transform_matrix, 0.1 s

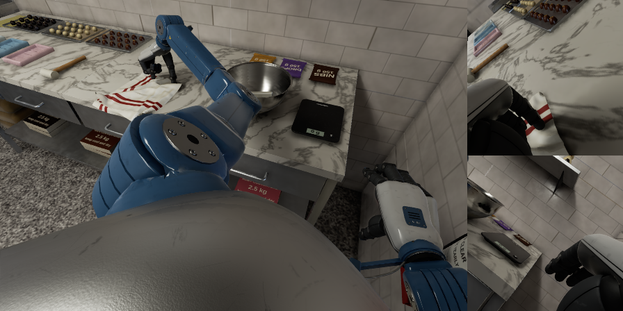R 525 244 59, 33 46 -82, 47 67 57, 136, tips 21 -15 175, 30 149 177, 6 149 178, -18 150 173, -40 147 146. L 169 1128 22, 1 -1 -100, 61 -79 1, 67, tips 21 -7 178, 21 -130 180, 9 -61 101, -14 -57 90, -30 -56 81. Camera 85 78 593, 26 62 -74, 92 -38 0
right matrix: -0.815 0.474 0.333 0.525 0.579 0.673 0.460 0.244 -0.006 0.568 -0.823 0.059; gripper: 0.136; thumb: 0.021 -0.015 0.175; index: 0.030 0.149 0.177; middle: 0.006 0.149 0.178; ring: -0.018 0.150 0.173; little: -0.040 0.147 0.146
left matrix: 0.792 0.611 0.006 0.169 0.611 -0.791 -0.010 1.128 -0.002 0.012 -1.000 0.022; gripper: 0.067; thumb: 0.021 -0.007 0.178; index: 0.021 -0.130 0.180; middle: 0.009 -0.061 0.101; ring: -0.014 -0.057 0.090; little: -0.030 -0.056 0.081

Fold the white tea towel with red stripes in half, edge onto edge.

right matrix: -0.815 0.474 0.332 0.525 0.579 0.674 0.460 0.244 -0.006 0.567 -0.824 0.059; index: 0.030 0.148 0.177
left matrix: 0.792 0.610 0.013 0.170 0.610 -0.792 -0.021 1.127 -0.003 0.024 -1.000 0.018; gripper: 0.078; thumb: 0.021 0.005 0.176; index: 0.021 -0.139 0.178; middle: 0.009 -0.062 0.106; ring: -0.014 -0.057 0.093; little: -0.030 -0.056 0.084
